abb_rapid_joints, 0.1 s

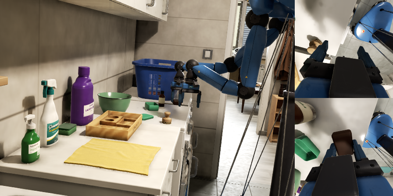R joints -26 38 52 0 -89 77, 594 30 67, 0 0 -100, -79 -62 -1, 54. L joints 7 -4 118 0 -114 -63, 395 252 102, 0 0 -100, -83 -56 1, 94. Torso joints 780. Base. Camera -463 1979 479, 54 -82 -18, -82 -56 7
T_ROB_R: MoveAbsJ [-25.5,37.7,51.9,0.1,-89.3,77.3], vmax, fine, tool0;
T_ROB_R: g_MoveTo 53.5;
T_ROB_L: MoveAbsJ [6.7,-3.8,117.8,0.2,-114.2,-62.5], vmax, fine, tool0;
T_ROB_L: g_MoveTo 94.0;
Set_torso [780.0];
Set_base [0.0,0.0,0.0];

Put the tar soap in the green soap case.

T_ROB_R: MoveAbsJ [-25.3,37.6,53.3,0.1,-90.7,77.2], vmax, fine, tool0;
T_ROB_R: g_MoveTo 48.7;
T_ROB_L: MoveAbsJ [6.2,0.1,113.8,0.1,-113.9,-70.2], vmax, fine, tool0;
